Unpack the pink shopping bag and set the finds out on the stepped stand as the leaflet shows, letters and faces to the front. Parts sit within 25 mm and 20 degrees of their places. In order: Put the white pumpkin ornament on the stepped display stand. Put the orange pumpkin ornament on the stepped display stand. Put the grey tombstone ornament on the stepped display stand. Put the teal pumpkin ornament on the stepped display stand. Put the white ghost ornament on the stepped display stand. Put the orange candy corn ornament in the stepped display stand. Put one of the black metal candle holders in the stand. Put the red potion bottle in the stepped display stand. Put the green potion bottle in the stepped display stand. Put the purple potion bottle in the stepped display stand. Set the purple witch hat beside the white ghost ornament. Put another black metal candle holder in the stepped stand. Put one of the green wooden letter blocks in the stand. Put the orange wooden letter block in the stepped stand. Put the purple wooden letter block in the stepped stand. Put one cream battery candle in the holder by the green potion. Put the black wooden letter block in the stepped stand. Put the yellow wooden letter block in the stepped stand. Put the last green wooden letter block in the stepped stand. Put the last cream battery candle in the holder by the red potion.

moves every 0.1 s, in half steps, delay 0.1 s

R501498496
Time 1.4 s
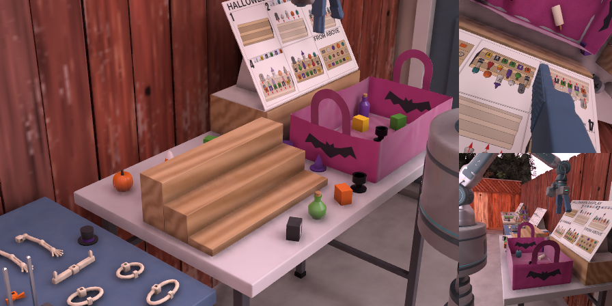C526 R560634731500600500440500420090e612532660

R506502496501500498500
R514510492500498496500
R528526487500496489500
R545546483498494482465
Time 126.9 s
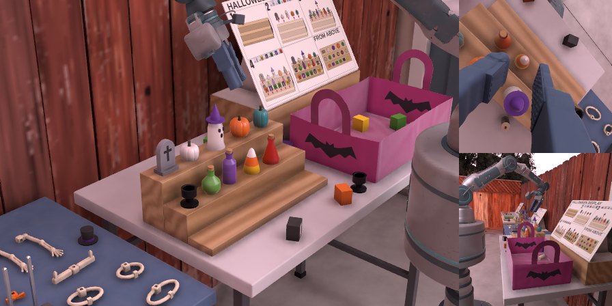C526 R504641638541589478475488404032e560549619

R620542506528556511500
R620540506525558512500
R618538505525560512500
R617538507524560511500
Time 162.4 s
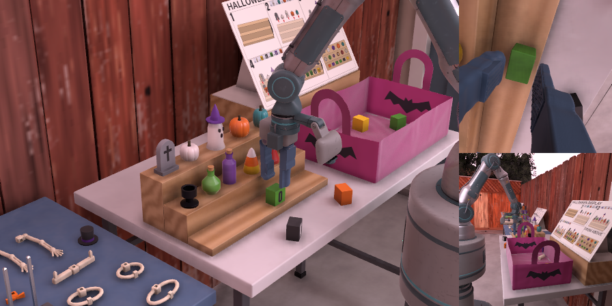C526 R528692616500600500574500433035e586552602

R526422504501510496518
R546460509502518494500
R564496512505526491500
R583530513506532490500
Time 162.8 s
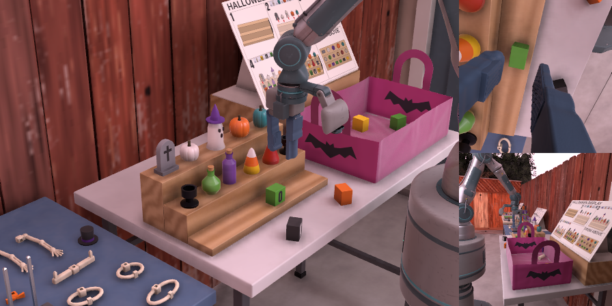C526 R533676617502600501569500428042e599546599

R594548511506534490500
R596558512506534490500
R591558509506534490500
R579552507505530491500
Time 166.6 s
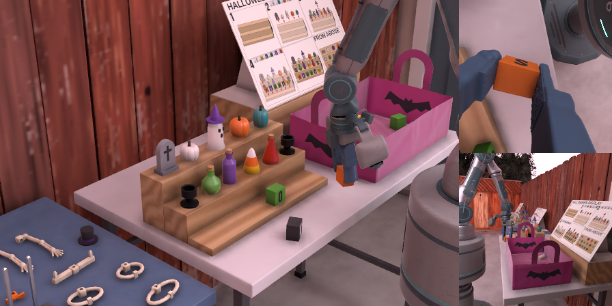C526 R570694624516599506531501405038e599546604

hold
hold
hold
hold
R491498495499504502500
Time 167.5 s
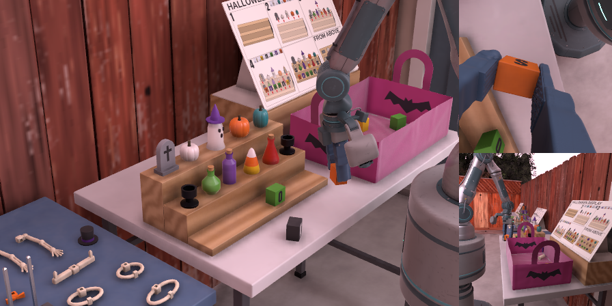C526 R563693620516599505523502403038e598546602

R403490441500536506500
R394490437500538506500
R391494438498540506500
R392496441496540505500
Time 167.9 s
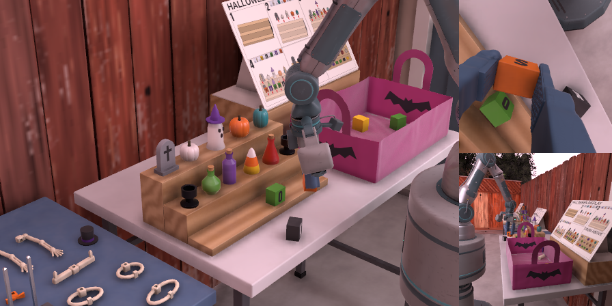C526 R542691608514599503496503400038e590550598

R394498442496540505500
R395500440497540503500
R393502439496540500500
R394504442496540500500
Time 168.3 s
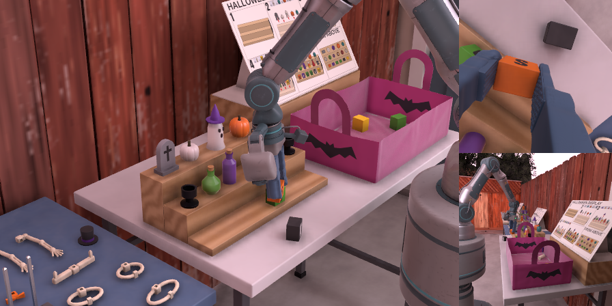C526 R520692596513599497468502405038e578556594

R398506443496540500500
R404508448496536499500
R413508453496532499500
R429514462496526499500
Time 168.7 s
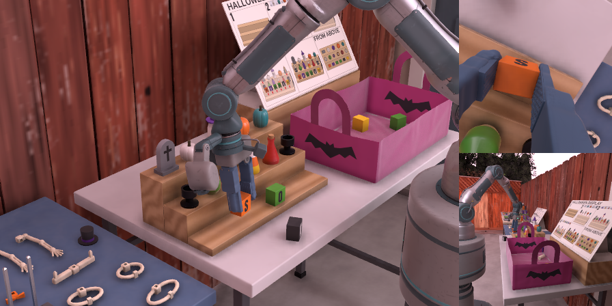C526 R499694584514599492444501417038e564567590

R446518473497520501500
R466524483497512501500
R482526491497506501500
R494524498
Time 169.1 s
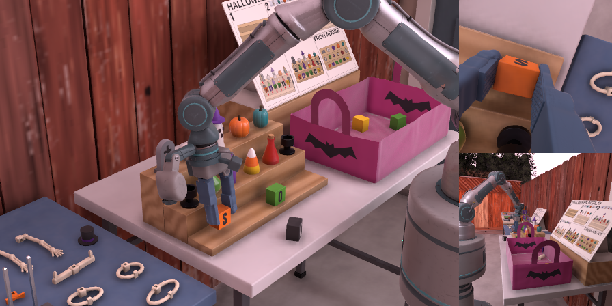C526 R488698579513598489434500425038e556575588

R500516500
R502510501
R502506501
R502506501
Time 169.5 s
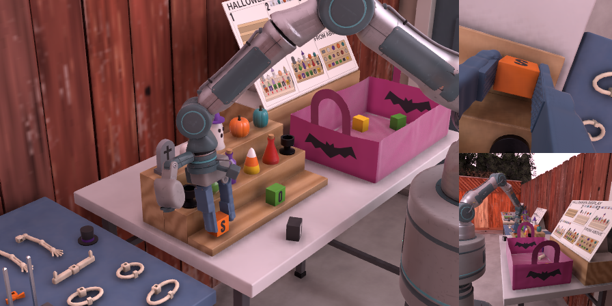C526 R488702579513598488433500425038e554578588

R502508501502502501515
R502506501
R503502499500500500500
hold
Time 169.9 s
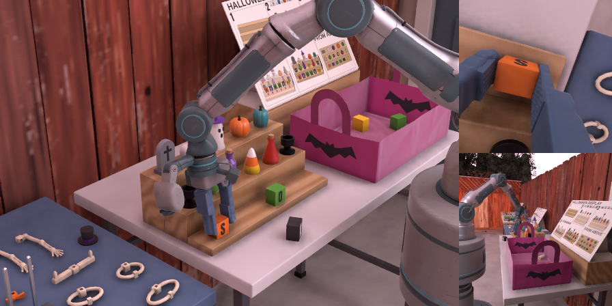C526 R488704579513599489433500426048e553579588

hold
hold
R501484498
R499468497
R500440500
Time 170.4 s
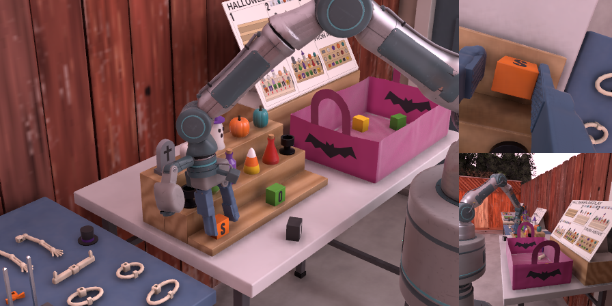C526 R488703578513598488433500426054e553579588

R501416509499496502500
R510396525499488504500
R518390543499478504500
R527396568496466505500
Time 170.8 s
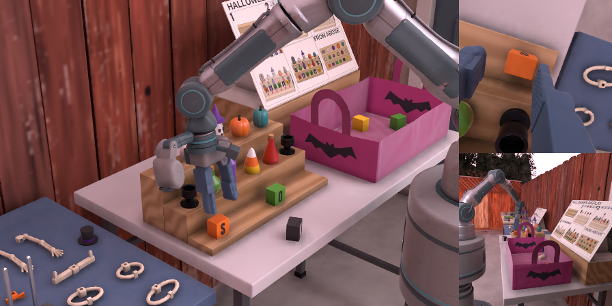C526 R488688580512599489436499423054e560571589

R534408588495456509500
R540420606496448511500
R546430612498442512503
R546442619498436510500
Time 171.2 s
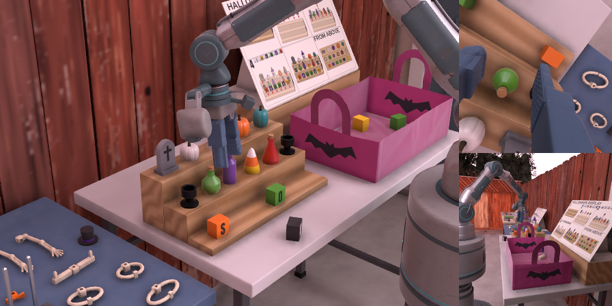C526 R494669597508599489462493408054e572560596

R545452622498434510500
R544466624500434511500
R545478627502432511503
R547488628503430510503
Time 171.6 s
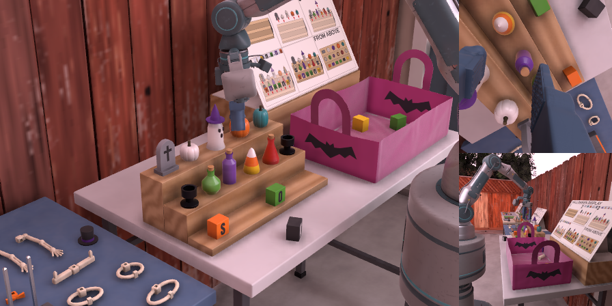C526 R503659622505599490508489401054e583554605

R548496630503430508503
R547502632505430508496
R547506632506430507500
R548508630507430505500
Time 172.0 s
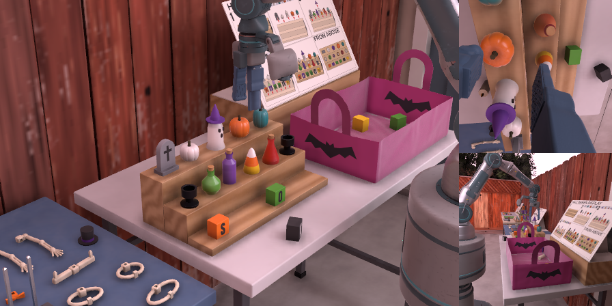C526 R512657649501600493556493417056e588553614

R548512630507430505500
R546518630507432505500
R544528624507436503500
R537550604508446501500
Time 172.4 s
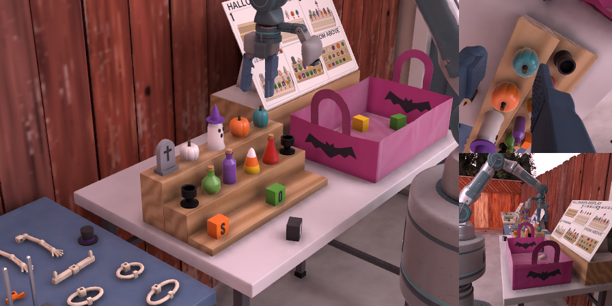C526 R522660675500600496589498454053e590556624

R529574580506458500500
R519594550504474500500
R513602528504486500500
R507592509
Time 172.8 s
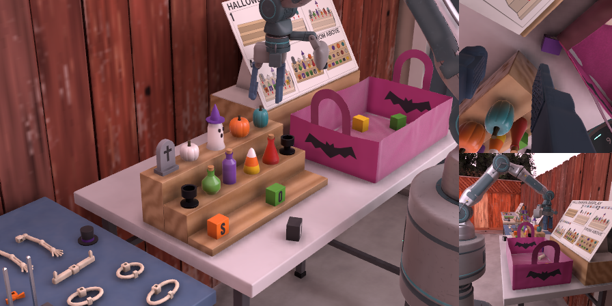C526 R528674693500600498599500484053e588563635

R502572501502498501500
R501546496
R504524495
R520510493
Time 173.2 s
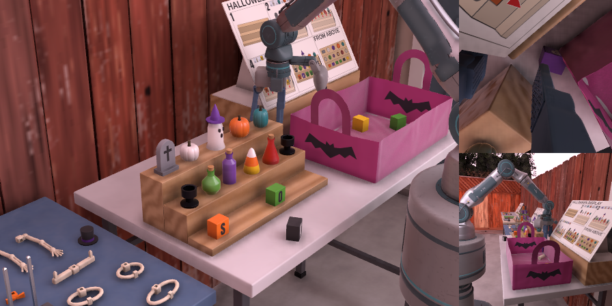C526 R529689694500600499599500487053e584568640

R535506488
R548510487
R551516485
R545524490
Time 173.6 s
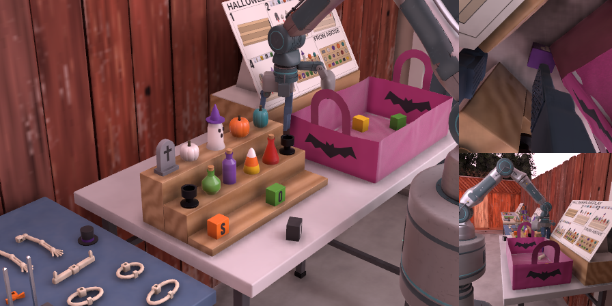C526 R535692693499600500599501487053e586566640

R535524492
R519516496
R508504497
hold
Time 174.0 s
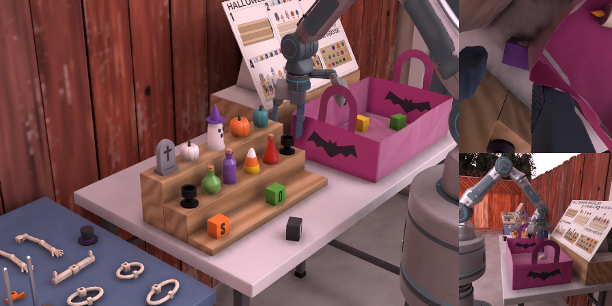C526 R542697691499600500599501487053e588565641

hold
hold
hold
R499498497
hold
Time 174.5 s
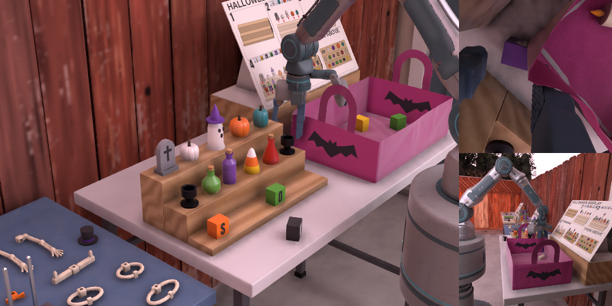C526 R542697691500600500599500487053e588565641

hold
hold
R501508498
R501518496
R500530496
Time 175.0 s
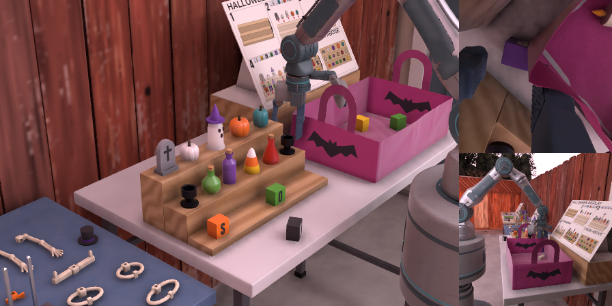C526 R542698691500600500599500487053e588566641

R497534497
R498536499
R501534498
R496526499502502501500
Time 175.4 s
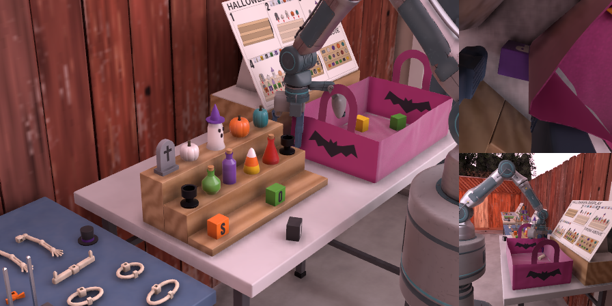C526 R542706691500600500599500487053e585570643

R494518498
hold
R498500499
hold
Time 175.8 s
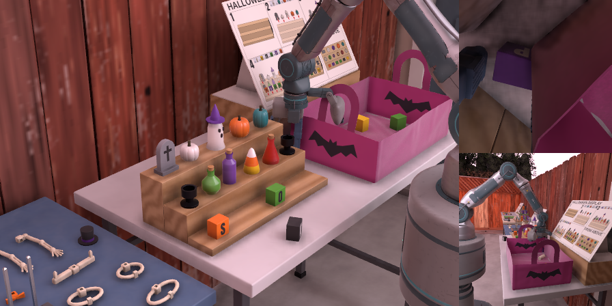C526 R541709691500600500599500486053e583572645

R501498498500500500475
hold
hold
hold
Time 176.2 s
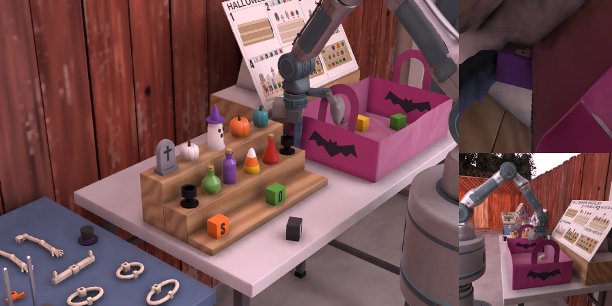C526 R541709691500600500599500486039e583572645

hold
hold
R498492499
R494486500
R485476501
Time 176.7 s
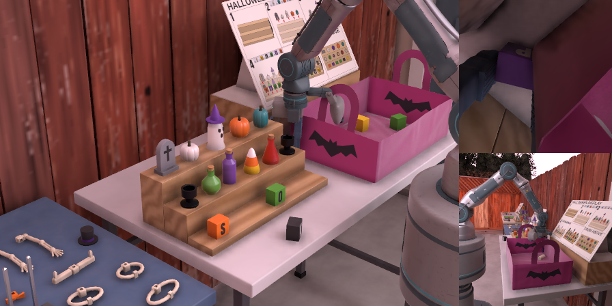C526 R540709691500600500599500486038e583572645

R475466503
R468450505
R463438503
R463432501
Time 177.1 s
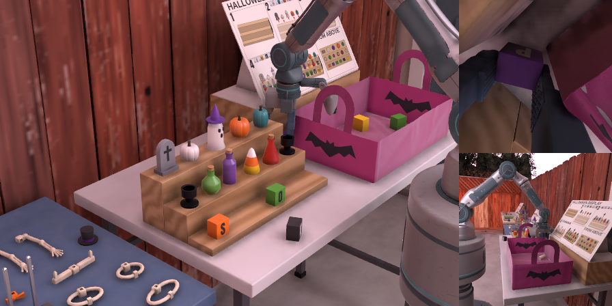C526 R535701692500600500599500486038e583571643

R466434504
R476448506
R490474505
R499492502
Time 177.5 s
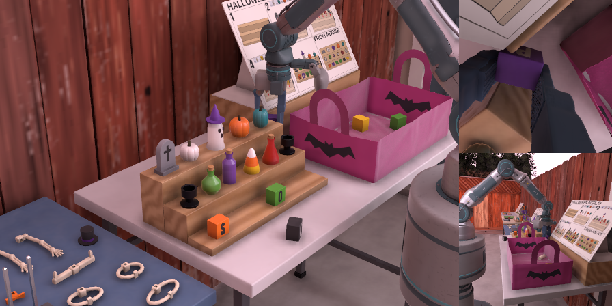C526 R529689693500600500599500486038e583568639

hold
hold
hold
hold
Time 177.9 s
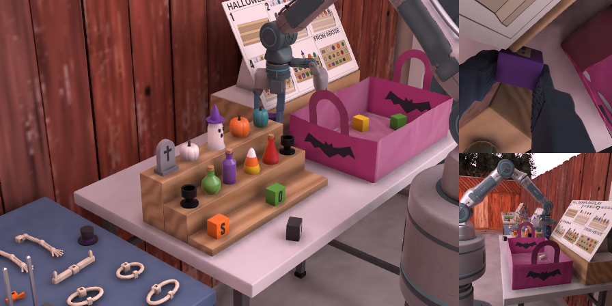C526 R529689693500600499599500486038e583568639

hold
hold
hold
hold
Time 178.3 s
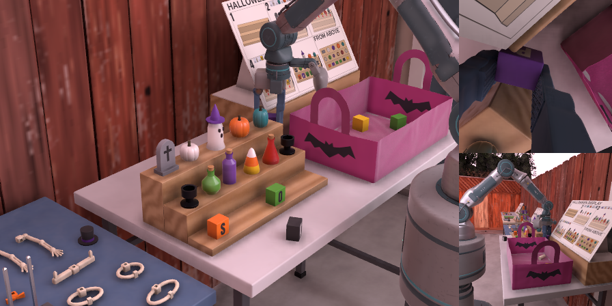C526 R529689693500600499599500486038e583568639

hold
hold
hold
R502486501
R502470501
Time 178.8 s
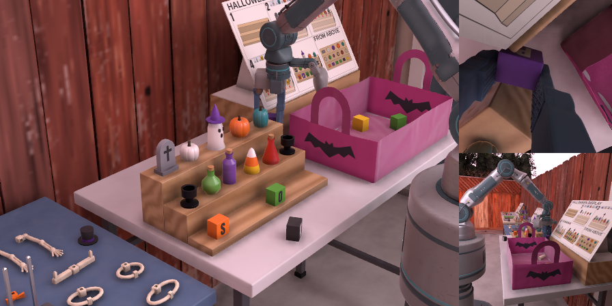C526 R529689693500600499599500486038e583568639

R500442500
R500420500
R500400494500504500500
R498394482500510500500
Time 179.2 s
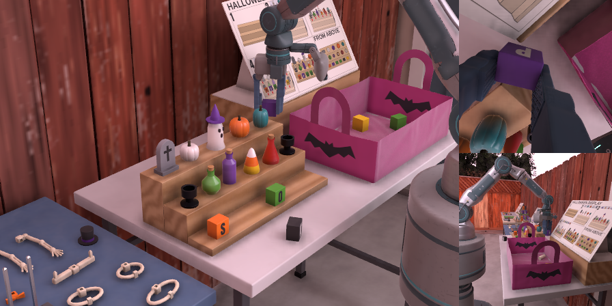C526 R528676693500600500599500486038e587564636

R490404460500524500500
R481426439501538498500
R471456409500554500500
R462482387498566499500
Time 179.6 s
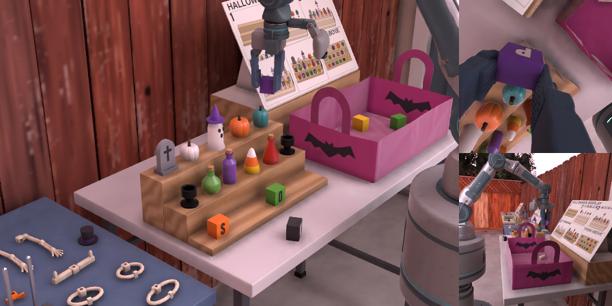C526 R525659683500600501594500465038e591556627

R461498375498574499500
R460506377497578501500
R462510376499578502500
R462512376497578501500
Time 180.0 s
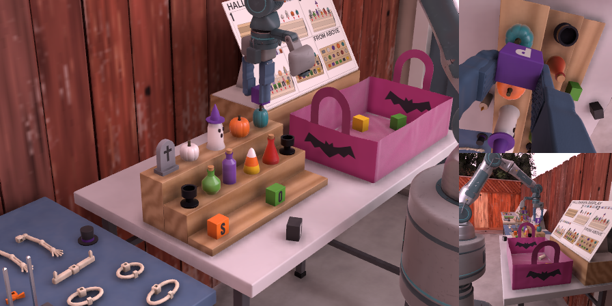C526 R517659658500600501562501422038e591552616

R463512374497578501500
R464510372497578501500
R460510371499576502500
R457514372499576502500
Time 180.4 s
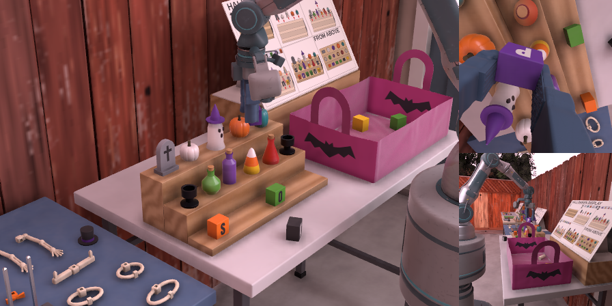C526 R509661632501600501510501401038e588551606

R460528382497574501500
R467542393497568503500
R473564408497558503500
R479578421499550502500
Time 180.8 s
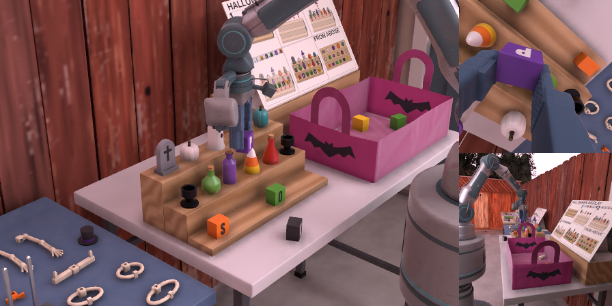C526 R500668608500600501460501408038e582554598

R483592440499540502500
R486596454499530502500
R491588469497522501500
R496576477499514502500
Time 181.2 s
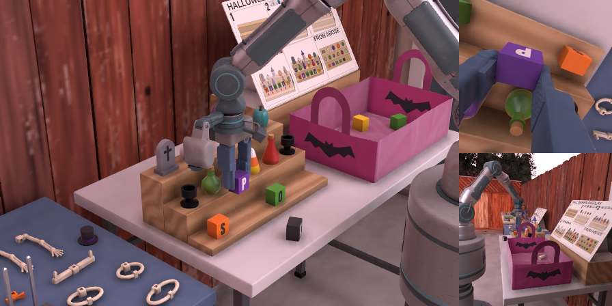C526 R497687596501600501437501422038e571561593

R499554487499508502500
R500536494
R501518498
R503508499499500502500
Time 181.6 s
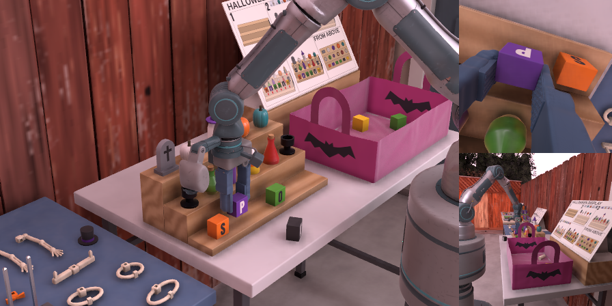C526 R496698594501600500433501426038e564567592

hold
hold
R502498501
hold
hold
